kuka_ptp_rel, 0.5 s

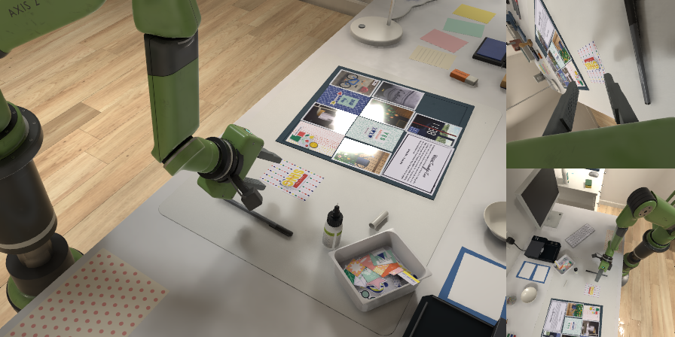R joints -24 57 126 114 59 -109, 316 297 67, 17 73 -67, -15 -65 -75, 44. Camera 649 -240 683, -41 60 -69, 83 56 0

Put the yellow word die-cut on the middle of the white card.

PTP_REL {A1 1.46, A2 -6.06, A3 2.99, A4 -2.86, A5 -2.43, A6 3.99}
GRIP(57.2)
